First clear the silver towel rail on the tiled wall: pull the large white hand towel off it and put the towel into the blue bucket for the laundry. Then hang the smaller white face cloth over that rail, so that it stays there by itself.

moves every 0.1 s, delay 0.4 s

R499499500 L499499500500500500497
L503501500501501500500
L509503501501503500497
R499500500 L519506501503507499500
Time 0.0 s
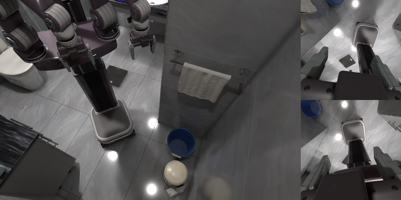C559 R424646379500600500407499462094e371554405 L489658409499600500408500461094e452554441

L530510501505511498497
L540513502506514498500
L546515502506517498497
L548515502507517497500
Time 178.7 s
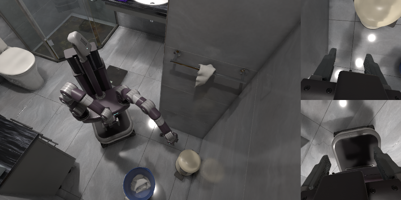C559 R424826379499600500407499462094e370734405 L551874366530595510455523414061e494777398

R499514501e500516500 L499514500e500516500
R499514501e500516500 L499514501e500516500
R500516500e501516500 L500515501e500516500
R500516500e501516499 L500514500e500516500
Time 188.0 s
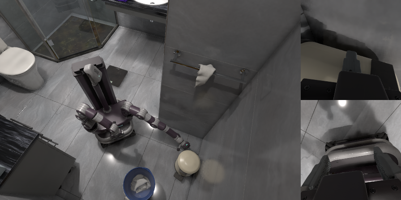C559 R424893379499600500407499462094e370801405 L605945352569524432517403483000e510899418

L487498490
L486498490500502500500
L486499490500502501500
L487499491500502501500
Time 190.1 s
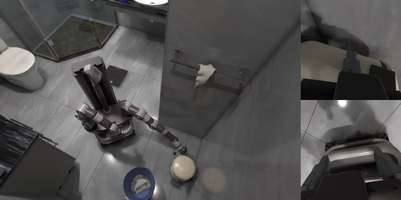C559 R424893379499600500407499462094e370802406 L595945339560527425517404479000e507895412

L487498492500502500500
L485498492500502500500
L485498492500502500500
L485498493501502500500
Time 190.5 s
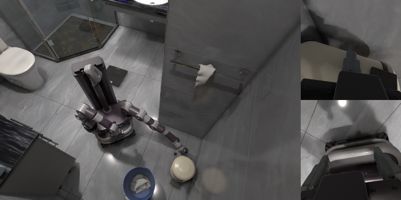C559 R424893379499600500407499462094e370802406 L595945336557528423517404477000e509897411

L484499493501502501500
L484498492500502501500
L484499492500502500500
L484498492501502500500
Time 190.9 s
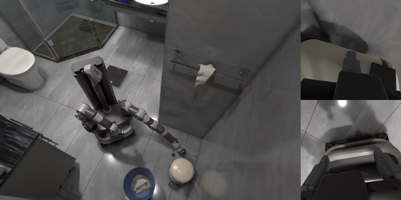C559 R424893379499600500407499462094e370802406 L589945333555529422516404476000e507894410

L485498492
L485498492500502501500
L486499493500502501500
L487499494501502500500
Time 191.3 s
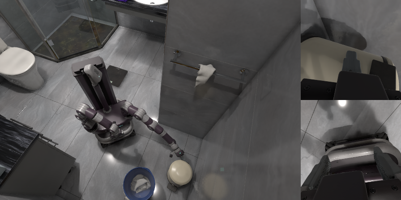C559 R424893379499600500407499462094e370802406 L583945330554530421516405475000e504891409

L490498495
L493498496500501500500
hold
hold
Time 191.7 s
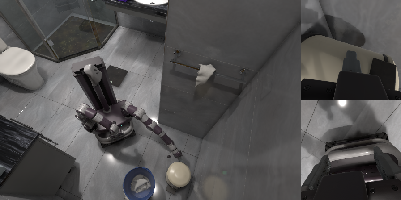C559 R424893379499600500407499462094e370802406 L578945328552531420517405474000e502888407

L498499499
hold
L498499500
L499499503
L500498507501501501500
L499496514503501502500
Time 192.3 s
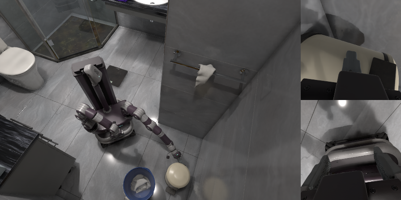C559 R424893379499600500407499462094e370802406 L576945327551531420517405473000e501887406

L496493521505502503500
L488489525508503505500
L479482526512504507510
L471476526515505508506
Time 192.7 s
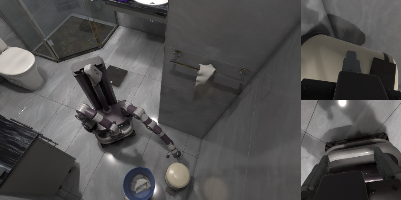C559 R424893379499600500407499462094e370802406 L575945329550533420517405472000e501886407

L464472525516505509506
L459471522516505509500
L457471517516506508515
L454472509516506507500
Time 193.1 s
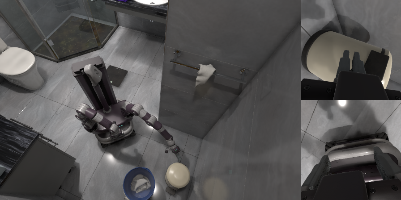C559 R424893379499600500407499462094e370802406 L569939340544547423523412459010e501870412

L452473504516505507513
L450473500515505507500
L449473497515506507507
L448474496514506506500
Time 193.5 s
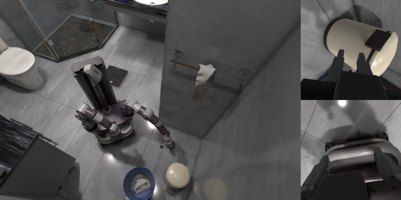C559 R424893379499600500407499462094e370802406 L551927348532568434528427438029e493843415

L448476495514505505500
L449480491513504504500
L451486486512504502500
L451492479510504500500
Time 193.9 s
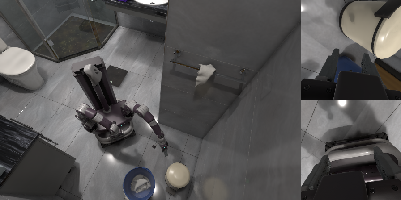C559 R424893379499600500407499462094e370802406 L530916348520583449529445422050e483823412

L451496474508503498500
L451498472507503497500
L451499472507503497500
L451499472507502497500
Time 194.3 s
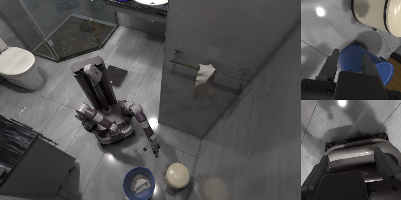C559 R424893379499600500407499462094e370802406 L508909343514592464526461412050e471814410

L452499472506502497500
L456499474506503498500
L461499478505503498500
L471500484503502498500
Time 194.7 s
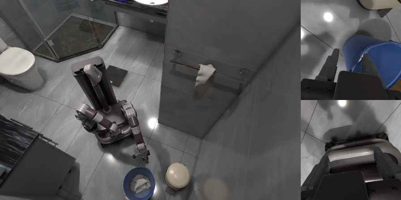C559 R424893379499600500407499462094e370802406 L488909331518595474521471407050e460816402

L482500490502501499500
L492499495
hold
hold
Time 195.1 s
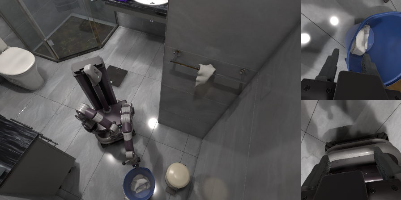C559 R424893379499600500407499462094e370802406 L470908321521596482516478404050e451822393

hold
hold
hold
L501500500
hold
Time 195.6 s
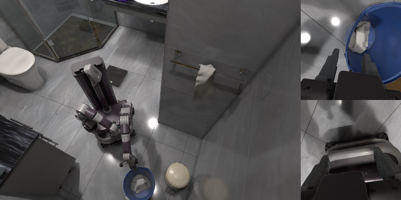C559 R424893379500600500407499462094e370802406 L467908319521596483516480403050e448824390

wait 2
L500503500501500500500
L501509499502500500500
L501517498503500500500
L501523498504500501500
L501528498505500501500
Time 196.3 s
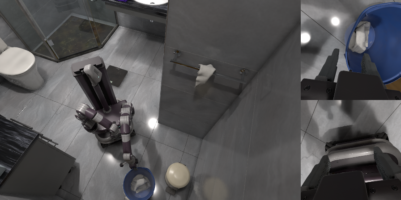C559 R424893379500600500407499462094e370802406 L467909319521596483516480403050e448824390

L501528497505500500500
L500526498504500500500
L500523499503500500500
L500519498502500501500
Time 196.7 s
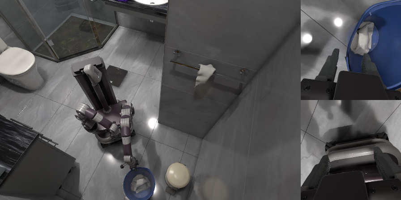C559 R424893379500600500407499462094e370802406 L467916318521597488516485403050e449829386

L500516498502500501500
L500511499
L500507500
L500502500500500500500
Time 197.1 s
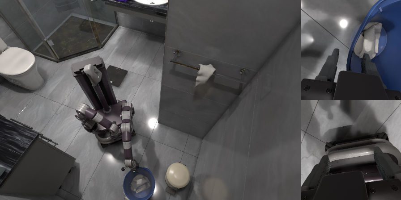C559 R424893379500600500407499462094e370802406 L468927317520598495516492402050e450838380

L500500500
hold
hold
L500498500500500500460
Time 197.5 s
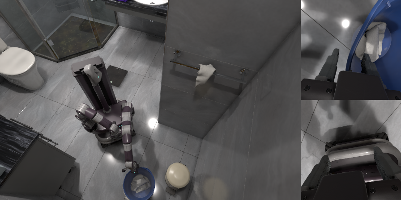C559 R424893379500600500407499462094e370802406 L468933316519598497516494402050e450843377

L500499500500500500460
L500499500500500500465
hold
hold
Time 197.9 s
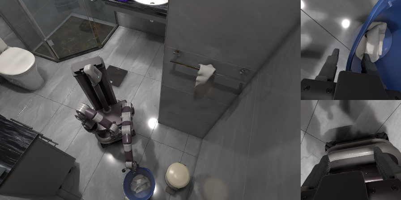C559 R424893379500600500407499462094e370802406 L468933316519598497516494402049e450843377

hold
hold
L500499500
hold
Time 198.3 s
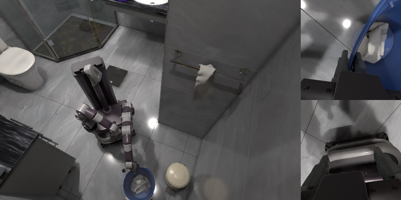C559 R424893379500600500407499462094e370802406 L468933317519598499516495401014e450843377

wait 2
L500498501498500499500
L500496504497500499500
L501494510496500499500
L503492515495499499500
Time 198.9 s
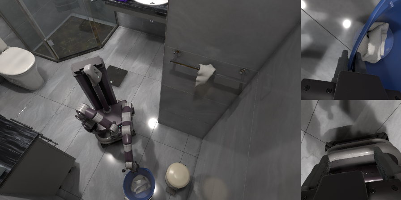C559 R424893379500600500407499462094e370802406 L468933317519598499516495401014e450843377

L506491524495498498500
L508492532496497499500
L510494537497497499500
L512496539498496499500
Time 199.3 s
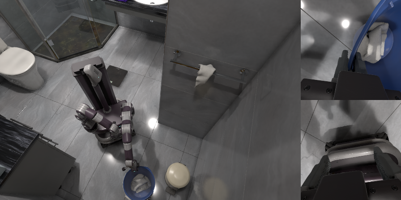C559 R424893379499600500407499462094e370802406 L468933320520598496516492402014e450840379

L513496540498496500500
L514497540498496500500
L517497540498497499500
L519497539499497499500
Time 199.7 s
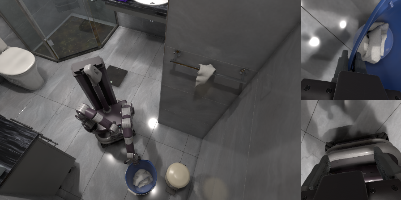C559 R424893379499600500407499462094e370802406 L472931335522597493520489403014e451829387

L520497537
L522497537499498499500e513488517
Re500501500 L523497537498498499500e514488517
L523497537498498499500
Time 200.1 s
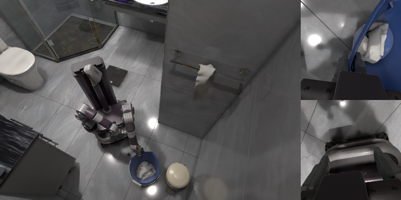C559 R424893379499600500407500462094e370802406 L478931352522597493525488404014e455821396

L523497537499498499500
L524496535499498499500
L526497534499498499500
L529496532498498498500
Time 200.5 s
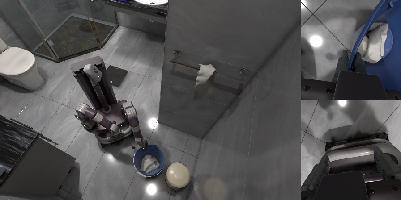C559 R424893379499600500407499462094e370802406 L487931369521597494527488405014e461815403

L532496529498498498500
L535495526499498499500
L537495525499498499500
L538495525498498498500
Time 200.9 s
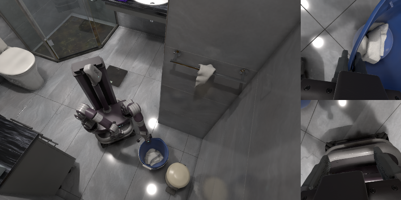C559 R424893379500600500407500462094e370802406 L498931385521598494529488405014e467813411

L540495523498498498500
L541495520499498498500
L542495516499498498500
L544495513
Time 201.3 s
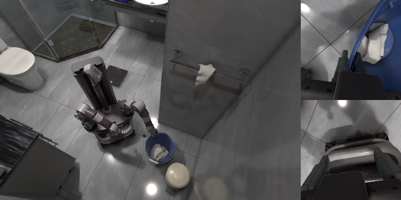C559 R424893379500600500407499462094e370802406 L512931397521598495531488406014e476813418

L544497512499499498500
L543497510
L541498507499499498500
L538498504
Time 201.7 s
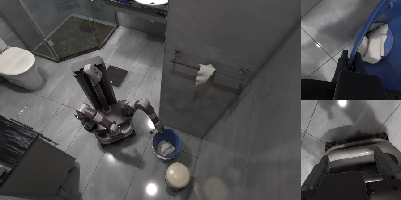C559 R424893379499600500407499462094e370802406 L528931405521598496533489406014e485814424

L534498502
L530498500498500498500
L527498499499500498500
L523499498499500499500
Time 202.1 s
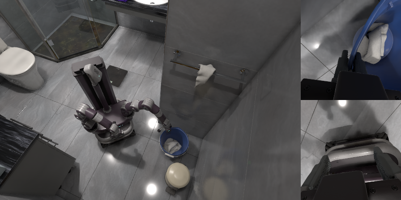C559 R424893379500600500407499462094e370802406 L546931409521598499535491407014e494820427

L517498498
L511498498
L506497498
hold
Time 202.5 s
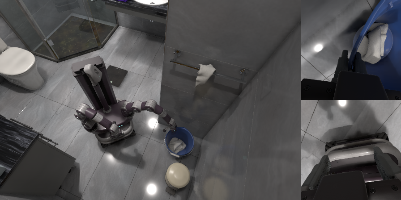C559 R424893379499600500407499462094e370802406 L559932410521598500535493407014e500826427

hold
L499497499497500499500
L499497499496500498500
hold
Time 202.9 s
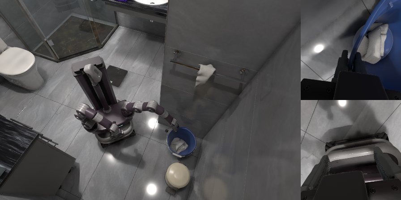C559 R424893379499600500407499462094e370802406 L563932410521598500535493407014e503829427

hold
hold
hold
L500496498
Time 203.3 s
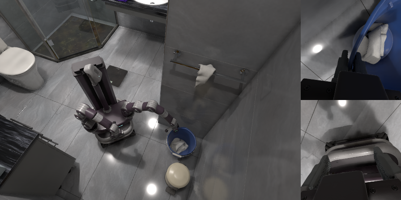C559 R424893379499600500407499462094e370802406 L563932410522598499535491407014e503829427

hold
hold
hold
hold
L500498499
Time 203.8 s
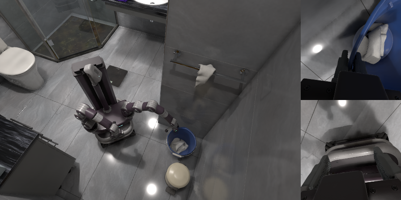C559 R424893379499600500407499462094e370802406 L563932410522598499535491407014e502829427

L500500499
L500501499
L500500499
L499500499
L499500499
L500501499
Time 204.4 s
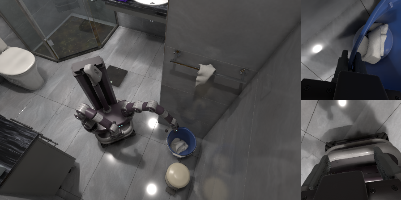C559 R424893379499600500407499462094e370802406 L563932409522598499535491407014e503829427

L500502499
L499497500
hold
hold
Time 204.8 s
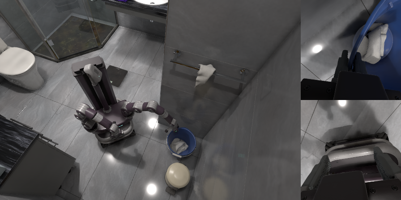C559 R424893379499600500407499462094e370802406 L563934409522598499535491407014e503830427

hold
hold
L500497499
L500499498500500500530
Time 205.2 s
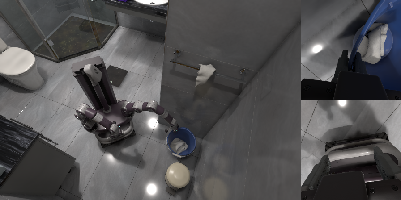C559 R424893379499600500407499462094e370803406 L562934410522598499535491407014e503830427

hold
L500499499
hold
L499496500
L499492501498500499500
L499484501497500499500
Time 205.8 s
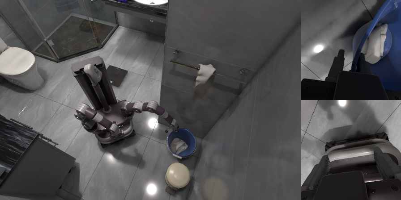C559 R424893379499600500407499462094e370802406 L563934409521598500535493407043e503830426

L499473502496500499500
L499464502495500498500
L499458502493500498500
L495458499493499498509
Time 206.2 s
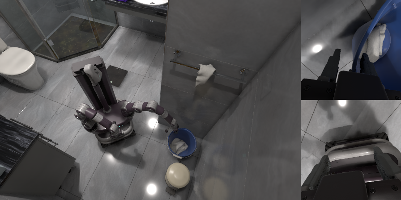C559 R424893379499600500407499462094e370802406 L563932409522598498535490407044e503829427

L488461495493498499500
L479467489493497501517
L470474482494495504500
L463479476494493505507
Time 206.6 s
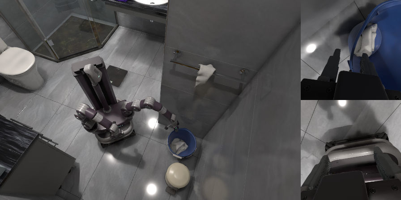C559 R424893379499600500407499462094e370802406 L562918410525596490534482408044e496820432

L459482474494493506500
L459484474494493506500
L462485476495494506500
L468487480496495505500
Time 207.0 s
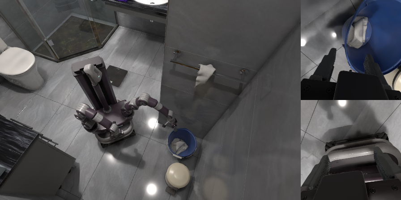C559 R424893379499600500407499462094e370802406 L554904405525595482539473412061e485811434

L477491486497496503500
L486495492498498502500
hold
L498499499499500501500
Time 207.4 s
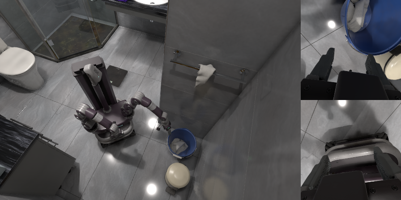C559 R424893379499600500407499462094e370802406 L537897394520595477550470419068e474805434

hold
hold
hold
hold
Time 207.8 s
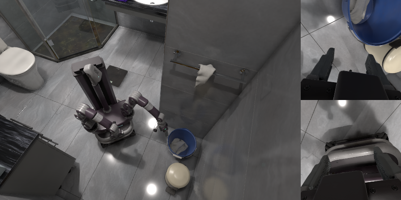C559 R424893379499600500407499462094e370802406 L530895391518595475554469422068e469803434

hold
hold
hold
hold
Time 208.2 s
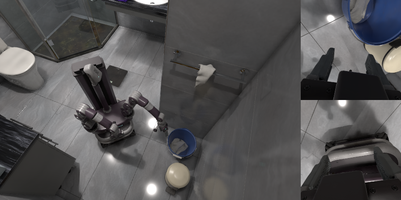C559 R424893379499600500407499462094e370802406 L530895390518595474554469422068e469803434

hold
hold
hold
hold
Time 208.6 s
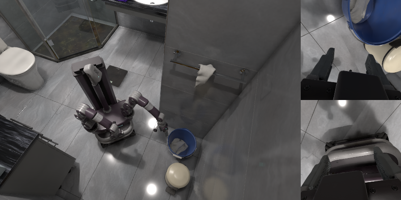C559 R424893379499600500407499462094e370802406 L530895390518595474554469422068e469803434

hold
hold
hold
hold
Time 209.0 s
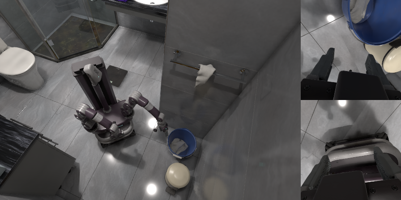C559 R424893379499600500407499462094e370802406 L530895390518595474554469422068e469803434

done
